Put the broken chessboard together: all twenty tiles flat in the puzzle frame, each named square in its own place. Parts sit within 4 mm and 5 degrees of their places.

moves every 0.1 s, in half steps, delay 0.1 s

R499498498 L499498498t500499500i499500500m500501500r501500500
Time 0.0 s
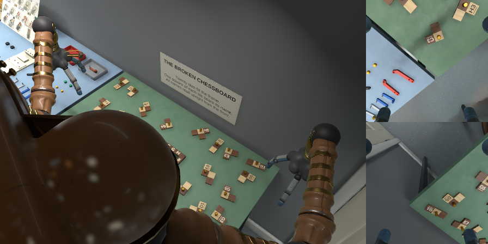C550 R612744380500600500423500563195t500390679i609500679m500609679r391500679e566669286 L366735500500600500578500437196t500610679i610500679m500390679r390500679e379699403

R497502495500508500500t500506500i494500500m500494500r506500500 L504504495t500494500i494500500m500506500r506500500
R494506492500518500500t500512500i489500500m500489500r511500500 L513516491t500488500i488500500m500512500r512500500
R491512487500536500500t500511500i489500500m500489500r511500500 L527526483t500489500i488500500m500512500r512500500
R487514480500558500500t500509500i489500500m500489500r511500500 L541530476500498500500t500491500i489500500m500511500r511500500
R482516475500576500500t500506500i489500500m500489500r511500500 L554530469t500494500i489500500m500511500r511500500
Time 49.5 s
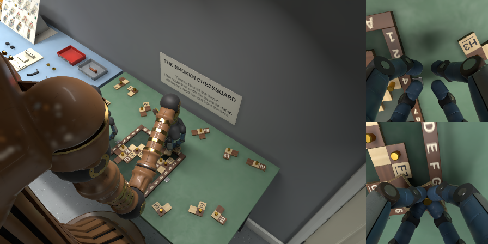C550 R487784452501600499599499486007t500486678i514500678m500513678r488500678e460737354 L407785462501600499401501513026t500522679i523500678m499477679r477500679e333737392

R417504553501536502500 L429512567503524501500
R438510537502526504500 L448514548503518501500
R462512522504516503500 L468514529503510501500
R484508508503508501500 L486508512
hold
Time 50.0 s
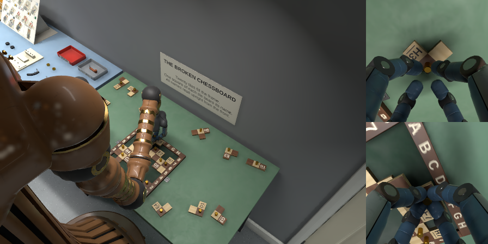C550 R472787461501600499593499464007t500486678i514500678m500513678r488500678e460736360 L394789474501600499404501527026t500522679i523500678m499477679r477500679e332737393

L502498499501500502500
R501498497501500502500
hold
hold
hold
L500498496
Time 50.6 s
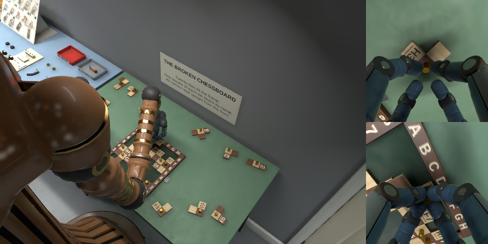C550 R472787461500600500593500464007t500486678i514500678m500513678r488500678e460736360 L394789474500600499404500527026t500522679i523500678m499477679r477500679e333737393

R503498496m501484490 L502498495
hold
hold
hold
R500512496500502500500 L501512497t500495500i496500501m501505500r505500500
R500526496 L501524497
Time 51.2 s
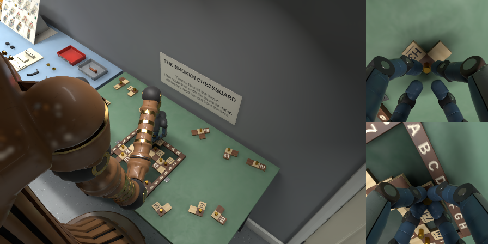C550 R473787461500600500593500464007t500486678i514500678m500513678r488500678e460736359 L395789474500600500404500527026t500522679i523500678m499477679r477500679e332737393

R500524496 L501528497t500495500i495500500m500506500r505500500
R501516497 L500524496t500495500i494500500m500506500r506500500
R501514497 L499514498502500499500t500495500i494500500m500506500r505500500
R500512496 L499506498t500495500i494500500m500506500r506500500
R502508495 L501502497t500500499i498500499m500502499r506500499
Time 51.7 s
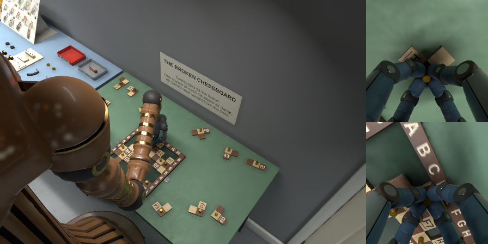C550 R473793461500600500593500463007t500486678i514500678m500513678r488500678e460737358 L395795474500600500404500527011t500515679i516500680m500484680r485500680e331737392

R503506496 Lt500495497i492500495m500509495r507500496
R501504497 Lt500490494i486499491m500514491r513500491
L499500498t500486492i480499488m500519488r518500488
Lt500488493i482499489
hold
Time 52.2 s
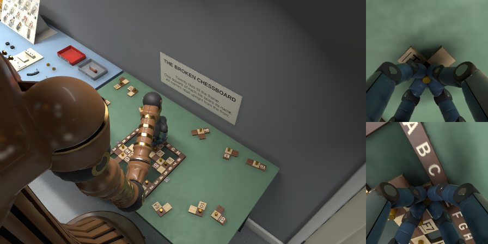C550 R473794460500600500593500463007t500486678i514500678m500513678r488500678e460737358 L395796474500600500404500527007t500513678i514500679m500486679r487501678e331737392

Rt500508496i488500493m501488493r511500494 L501496497r517499490
R499498498t500503499i496500498m500496498r504500498 L501486497
Rt500499500i501500500m500501500r499500500 L501474497
R499496498t500498500i501500500m500501500r499500500 L507464492
R501496497i502500500m500502500r498500500 L517460484500502500500
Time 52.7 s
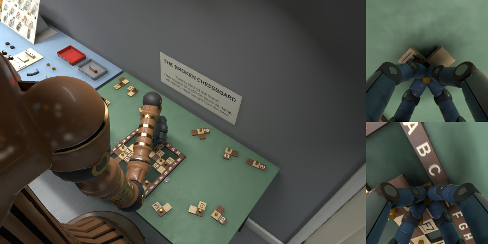C550 R473794460500600500593500463010t500485678i516500678m500514678r486500678e460737358 L395792474500600500404500527007t500513678i514500679m500486679r487501678e332737392

R501494497t500498499i502500499m500502499r498500499 L533464476500504500500
R501492497t500495500i505500500m500507500r493500500 L546470467500506500500
R501482497t500494500i506500500r493500500 L557480458500510500500
R503470496t500496501 L564488455500510500500
R509466486500506500500t500498501i502500501m500503501 L567496451498510501500
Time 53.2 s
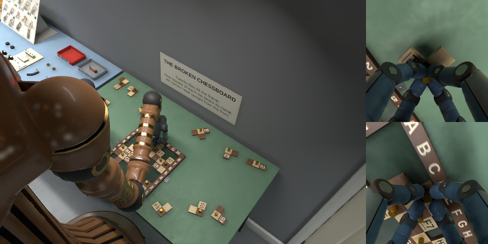C550 R473791460500600500593500463022t500479678i521500678m500520678r480500678e460737358 L407784465501600501405500533007t500513678i514500679m500486679r487501678e334738395

R521468471500512500500i501500501 L567498451498510501500
R538474448500518500500 L569498450500510500500
R555480428500526500500r499500501 L569498450500510500500
R569488412500534500500 L567498451499510498500
R576496401497538499500 L568498453499510498500i483500490m502517490
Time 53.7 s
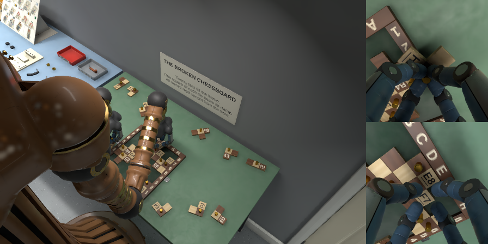C550 R483784448500600501585501448025t500477679i523500679m500522679r477500679e456739347 L425784452499600500409499541007t500513678i514500679m500486679r487501678e341739399

R578500395497540499500 L565500452499510498500
R579502397497542499500 L566498454499510498500
R579502397497540499500 L566498454500510500500
R579500397499540498500 L565498452500510500500
R579500397499540498500 L565498452499510498500
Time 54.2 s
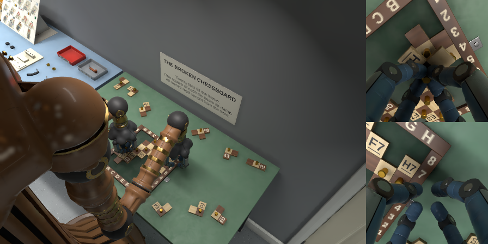C550 R504784419500600500560501420025t500477679i523500679m500522679r477500679e449740333 L444784439499600500413499550007t500513678i514501679m500486679r487500678e351740404

R578500395497540499500 L565498452499510498500
R579500397497540499500 L566498454499508498500
R579500397497540499500 L566498454499510498500
R579502397499540498500 L564498455499510498500
R576506401499540498500 L563500453499510498500
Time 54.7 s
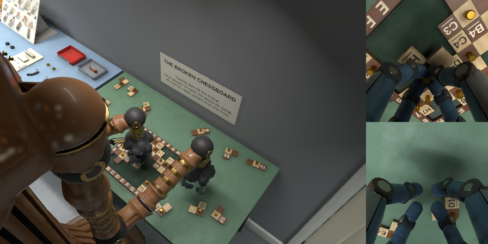C550 R526784391499600500525501403025t500477679i523500679m500522679r477500679e447740329 L463784426499600500418499558007t500513678i514501679m500486679r487500678e365740408

R569510409497536499500 L557502458499508498500
R559512423497530499500 L549504465499508498500
R541514444499522498500 L533510473499506498500
R524514465499514498500 L519512485
R509508484 L508506494
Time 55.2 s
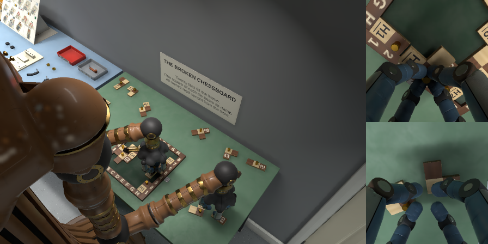C550 R543788370499600501496501400025t500477679i523500679m500522679r477500679e449741329 L476786416499600500422499563007t500513678i514501679m500486679r487500678e375739410

L499502498
R498498501499500498500
hold
R497498499
hold
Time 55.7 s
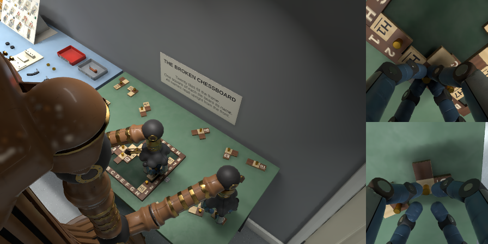C550 R543789368500600500495500400025t500477679i523500679m500522679r477500679e450741329 L477787416500600500422500563007t500513678i514501679m500486679r487500678e375739410

R496496502 L496498500
R495496503
L496498502
hold
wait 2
R497512499t500505500i495500500m500495500r506500500 L497512499
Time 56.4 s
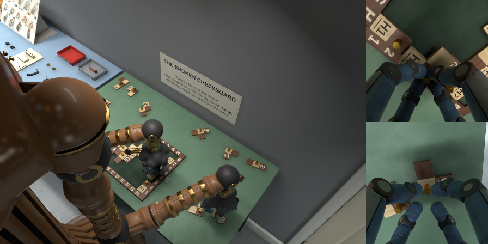C550 R543789369500600500495500400025t500477679i523500679m500522679r477500679e449741329 L477787416500600500422500563007t500513678i514501679m500486679r487500678e375739410

R497526499 L498524501
R497528499t500505500i495500500m500495500r506500500 L496524502
R497522499t500505500i494500500m500494500r507500500 L496516500
R497514499t500505500i494500500m500495500r506500500 L499512498
R497506499t500505500i494500500m500494500r507500500 L501512497
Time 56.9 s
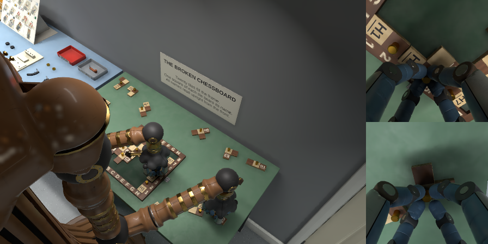C550 R543795369499600500495500400013t500484679i517500680m500516679r484500680e448741329 L477792416500600500422500563007t500513678i514501679m500486679r487500678e374739410

R498502501t500502499i496500498m500496498r505500498 L501510497
Rt500506495i489500493m500489493r511500493 L500508500
Rt500511493i483500489m500483489r517500489
Rt500512492i481500488m500482488r518501488
Rt500511493i482501489m500483489
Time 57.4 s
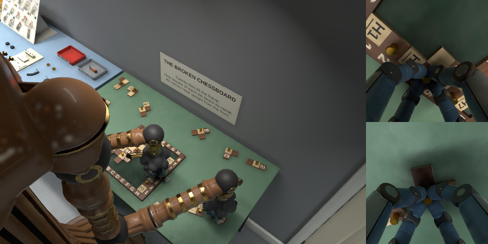C550 R543796369499600500495500400008t500486678i514500679m500514679r487499679e448740329 L477794416500600500422500563007t500513678i514501679m500486679r487500678e374739410

Rt500511494 L497500499
R497496499r517500490 Lt500491495i487499493m502513493r513500492
R497486499 Lt500497499i495500498m501504498r504500498
R497474499 L497498499t500501500i501500500m500499500r499500500
R497464499 Lt500501500r499500500
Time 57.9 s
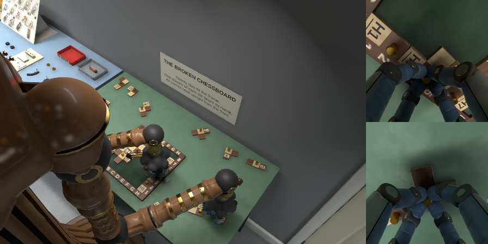C550 R543794369500600500495500400007t500487678i514500679m500514678r488500679e448741329 L477794416500600500422500563008t500514679i514501679m500486679r487501679e374739410

R497458499 L497498499t500502499i502500499m500498499r499500499
R498462501 L497496499t500502499i502500499m500498499r498500499
R496470502 L498492501t500506500i506500500m500494500r494500500
R485482506 L498480501t500507500i508499500m500492500r491500500
R470488511 L499468503i505499501m500494501r493500501
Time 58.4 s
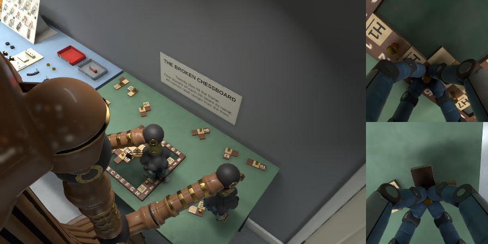C550 R543785369500600500495500400007t500487678i514500679m500514678r488500679e449741329 L477793416500600500422500563018t500519678i519501678m500481678r482501678e374739410

R446494522 L506466511500498500500
R425498533 L518468525500494500500r499499500
R407498542 L534474548502488499500t500500501
R396498548500498500500 L552480568502482499500
R393500550500488500500 L565488583502478499500m500501500
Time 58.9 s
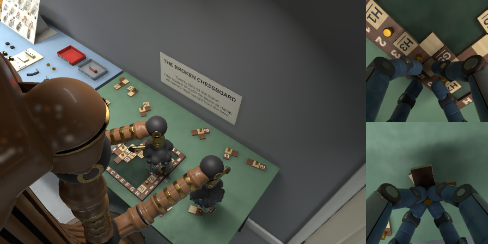C550 R524784378500600500495500400007t500487678i514500679m500514678r488500679e438740323 L484785424501600501418500558027t500523679i523500679m500477679r477500678e384737414

R393500550501474502500 L572494593503476496500
R393498550501452502500 L574496597503476496500
R392498548501432502500 L574498597503476496500
R390498549501416502500 L576498596503476496500
R390498549501406502500 L575498598503474494500e579452538
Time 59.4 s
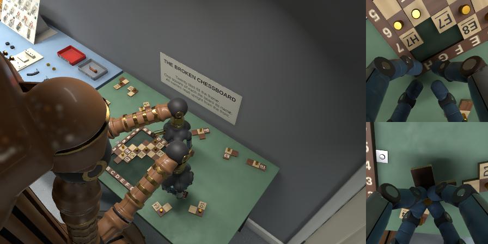C550 R495784392501600500538499407007t500487678i514500679m500514678r488500679e430738313 L504785450501600502407500538026t500523679i523500679m500478679r477500678e406727426

R392500548501402502500 L575500598503474494500
R394500547501404502500 L573504595503476494500
R404502544501412502500 L566508587503478494500
R419504539501426502500 L557510574503482494500
R440510527501446502500 L540512554503486496500
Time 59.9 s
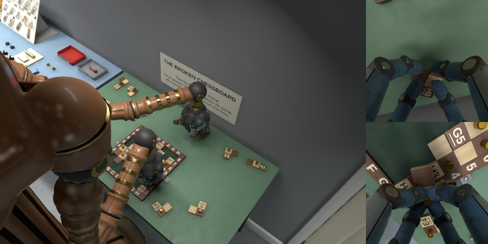C550 R467784405501600500596499470007t500487678i514500679m500514678r488500679e434737309 L525786475503600504401502516026t500523679i523500679m500478679r477500678e427709437

R461514516501466502500 L524512533503490496500
R481508508501484502500m501483490r516500491 L509508513
L499502503
R497500499
hold
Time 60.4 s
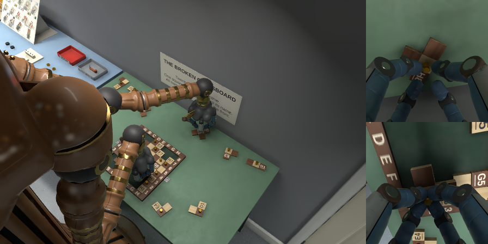C550 R460787409500600500600500493007t500487678i514500679m500514678r488500679e435738309 L530789482504600505401503510026t500523679i523500679m500478679r477500678e431704439

hold
hold
hold
R499500498
hold
hold
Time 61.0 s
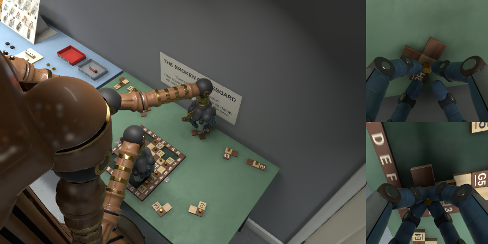C550 R460787408500600500600500492007t500487678i514500679m500514678r488500679e435737309 L530789482504600506401504510026t500523679i523500679m500478679r477500678e431704439

hold
R497510499500504500500 L499510498t500494500i494500500m500506500r504500501
R496524497500506500500 L500522500
R496524497 L500526500t500494499i494500499r505500500
R497516499 L497522499t500494499i494500499m500506499r506500499
R500514500 L496514497t500495500i494500500m500506500r506500500
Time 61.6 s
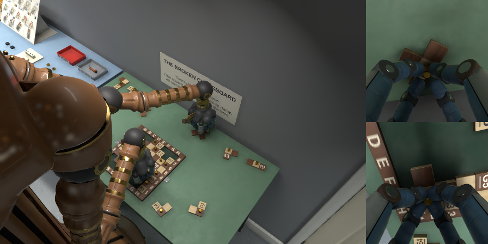C550 R460791408500600500599500490007t500487678i514500679m500514678r488500679e435737308 L531794482504600505401503510014t500516679i517500679m500483679r481500679e433702440

R503512501502500499500 L497506499t500498500m500503500r505500500
R502508499 Li498500499m500503498r501500499
R502506499 L496500500t500494496i493500495m500509494r508500495
R500504500 Lt500489494i487500491m500516491r514500491
Lt500487492i483500489m500519488r518500489
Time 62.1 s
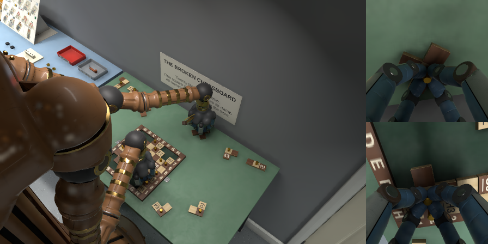C550 R461794408500600500599500490007t500487678i514500679m500514678r488500679e434737308 L531796481504600505401504510009t500514679i514500679m500485679r484500679e433702440

Lt500488493i484500490m500519489
hold
Rt500508495i486501492m501487492r512500493 Lt500489494
Rt500503499i495500498m500495498r504500498 L496498497496498502500
R498498501t500499500i501500500m500501500r499500500 L494500494493498504500
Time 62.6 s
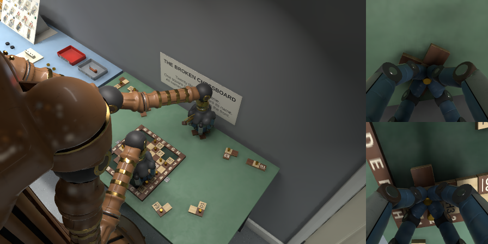C550 R461794408500600500599500490008t500487678i514500679m500514678r488500679e434737308 L530796481504600505401503510007t500513678i513500678m500486679r485500678e433701440

Rt500499500m500501500r499500500 L494500492494500506500
R497498499t500498499i502500499m500502499r498500499 L493498495494500506500
R497496499t500498499i502500499m500502499 L493488495
R497492499t500494500i506500500m500506500r493500500 L494476497498502501500
R497480499t500494500i508500500m500507500r490500500 L485462490500508500500
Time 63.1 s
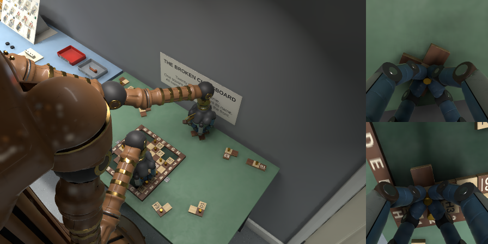C550 R461794408500600500599500490014t500483678i517500678m500517678r485500678e434737308 L529795480500600500400500509007t500513678i513500678m500486679r485500678e435699441

R498470496t500495501i505500501m500505501r493500501 L474454480500514500500
R507466487500504500500 L456462464500526500500
R515468474500510500500 L443470449500538500500
R528474451499518498500 L429482434498548501500
R544482429499526498500 L419490428499556503500
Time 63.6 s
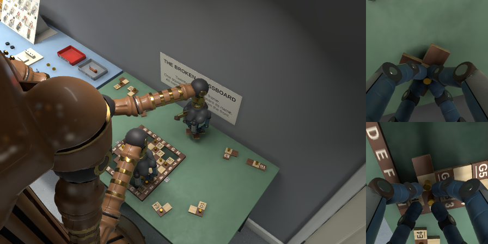C550 R464786404500600501599500484026t500477679i523500679m500523679r477500679e432736305 L519785471501600500406501533007t500513678i513500678m500486679r485500678e418717434

R559492410498532501500 L413496422499558503500
R565502400498536501500e461478453 L413500422499558503500
R562510404499534498500e464478458 L422504430499554503500
R555514416499530498500 L433508438499546503500
R541514440499522498500 L449514455498534501500i485500491m499517490
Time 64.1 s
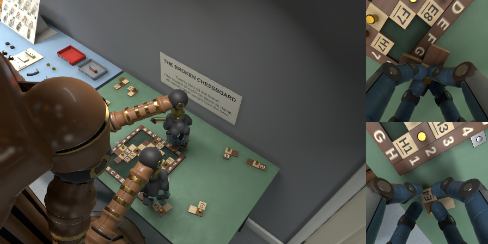C550 R480786379500600501589501455025t500477679i523500679m500523679r477500679e421730293 L497784451501600501435500576007t500513678i513500678m500486679r485500678e395731424

R523514463499514498500 L467516472498522501500
R510510481 L482510487499512503500
R502504495
hold
hold
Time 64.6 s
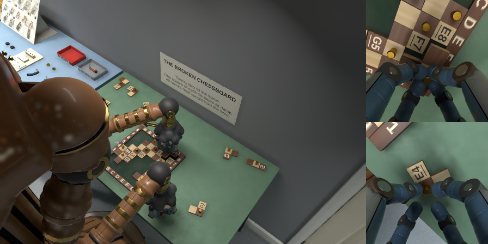C550 R485789371500600500585500447025t500477679i523500679m500523679r477500679e418729292 L491787446500600500447500585007t500513678i513500678m500486679r485500678e391733422

R497498499
hold
hold
R497498499
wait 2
R497512499t500503500i497500500m500497500r503500500 L497512499500502500500
R496526500t500505500i494500500m500495500r506500500 L497524499500504500500
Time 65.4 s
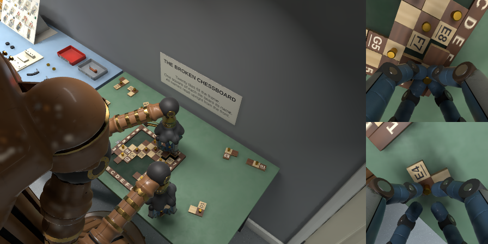C550 R485790371500600500585500447025t500478679i523500679m500522679r477500679e418729292 L491788446500600500447500585007t500513678i513500678m500486679r485500678e391733422

R497528499t500505500m500494500 L497524499
R497522499t500505500i494500500m500494500r506500500 L497518499
R497514499t500505500i494500500m500494500r506500500 L497514499
R497508499t500505500i494500500m500494500r506500500 L497512499
Rt500501499m500498499r507500499 L496510500499500498500
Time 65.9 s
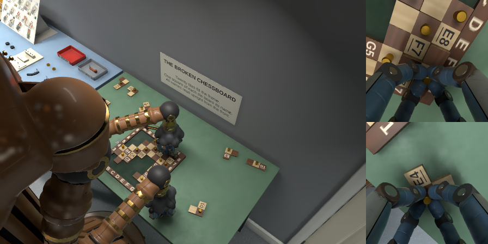C550 R485795371500600500585500447011t500485680i515500680m500515680r485500680e418729291 L491793446500600500448500585007t500513678i513500678m500486679r485500678e390734422

Rt500504497i494500496m500494496r506500496 L496508500
Rt500508495i487500492m500487492r512501492
Rt500513493i481500488m500481489r518501488
Ri481500488m500481488
Rm500481489
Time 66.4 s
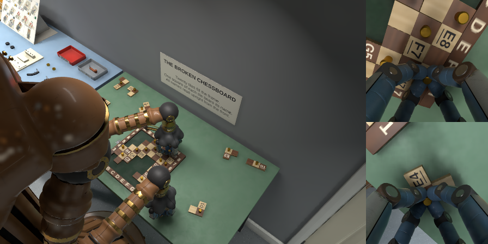C550 R485796371500600500585500447008t500487678i513500679m500514679r487500679e418729291 L491794446500600500448500585007t500513678i513500678m500486678r485500678e390734422

Lt500491495i489500494m499513493r513500493
R497488499i482501489 Lt500497498i496500498m500504498r504500498
R498474501m501482489 L497498499t500501500i501500500m500499500r499500500
R494464506500492500500 Lt500501500i501500500r499500500
R490458512498480501500 L499498498t500502500i502500500m500498500r498500500
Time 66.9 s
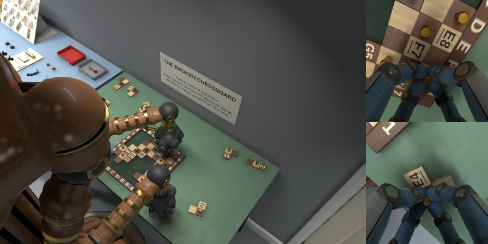C550 R485791372500600501586500449007t500487678i513500679m500514679r487500679e418729292 L491794446500600500448500585010t500514679i515500679m500485679r484500679e390734422

R487462523500466500500 L499496498t500502500i502500500m500498500
R481472533500452500500 L498492501t500506500i506500500m500494500r494500500
R476482540500440500500 L498480501t500507500i507500500m500493500r493500500
R474490545500432500500e554514508 L496468502m500495500r495500500
R473496548500430500500e556516511 L490464512r498500500
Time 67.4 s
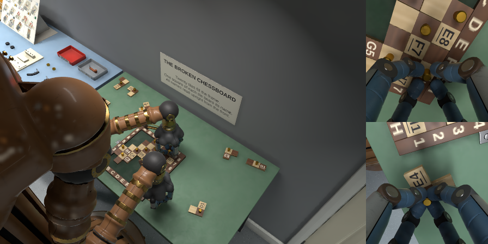C550 R480784381500600500600500496007t500487678i513500679m500514679r487500679e429732292 L491790446500600500448500585024t500522679i521500678m500478679r477500678e390734422

R472498546500428500500 L483468527500498500500
R474498545500428500500 L471474552500494500500
R473498548500430500500 L460480573500492500500
R473498548500430500500 L451488592500492500500
R472498546501430502500 L446496603501490502500
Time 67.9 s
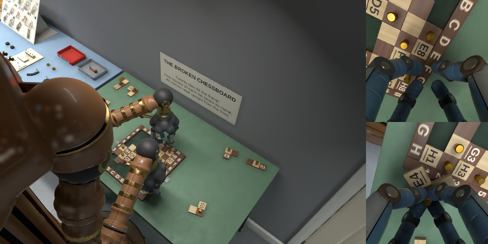C550 R473784395501600500579500561007t500487678i513500679m500514679r487500679e440735298 L483784462501600500444501583026t500523679i522500678m500478679r477500678e387734425

R472500546501430502500 L443498607501490502500
R473498548500430500500 L443498607500490500500
R474498545500430500500 L443498605500490500500
R474498545501430502500 L443498605501490502500
R472498546503430501500 L443498605503490501500
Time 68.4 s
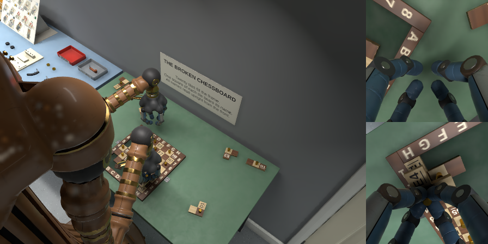C550 R466784408499600500523500597007t500487678i513500679m500514679r487500679e447738308 L468784492500600499436501577026t500523679i522500678m500478679r477500678e385733433

R472498546502428499500 L444498604503490501500
R474498545500428500500 L444498604503490501500
R475498547500430500500 L445498606502490499500e510484540
R475500547502430499500 L443498607502490499500
R474498545502430499500 L444498604501490502500
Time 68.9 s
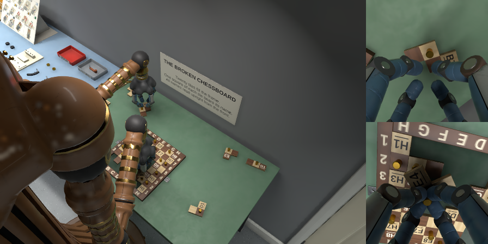C550 R460784421500600500456500590007t500487678i513500679m500514679r487500679e450740321 L453784522501600499429501570026t500523679i522500678m500478679r477500678e386730444

R475498543500430500500 L444500604503490501500
R476498544501430502500 L445504602503490501500
R479502541503436501500 L449508592503490501500
R481506533502446499500 L458510579502492499500
R486510521502462499500 L470512554502494499500
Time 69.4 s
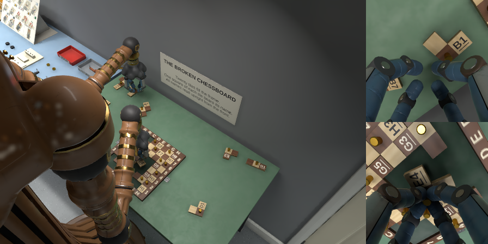C550 R454785433500600500412500547007t500487678i513500679m500514679r487500679e450740332 L439787549500600499423501564026t500523679i522500678m500478679r477500678e387722459

R491512514502476499500 L481512533503496501500
R496508505500488500500 L491506514
L498500501
hold
hold
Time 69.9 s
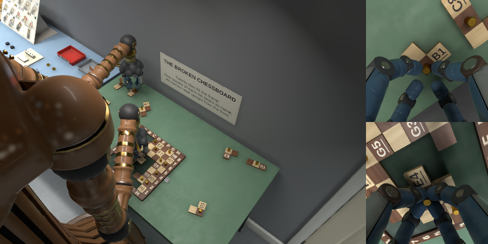C550 R452787435500600500407500537007t500487678i513500679m500514679r487500679e450740334 L436789554500600499422500562026t500523679i522500678m500478679r477500678e387721462

hold
hold
L503498496
R503500496
hold
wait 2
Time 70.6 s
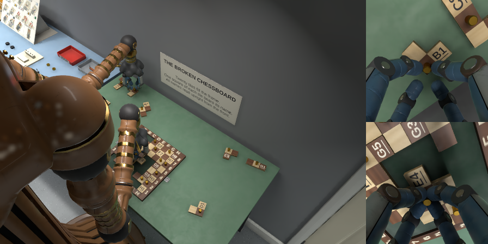C550 R453787435500600500407500537007t500487678i513500679m500514679r487500679e450740334 L437789554500600500422500562026t500523679i522500678m500478679r477500678e387721462

R501510497500498500500 L500510496t500495500i496500500m500505500r504500500
R501522497 L500524496500498500500
R499524498 L499526498t500495500i496500500m500505500r504500500
R499518498i483502490r518500489 L500520500t500495500i495500500m500506500r505500500
R500514500502498499500 L499514498t500495500i495500500m500505500
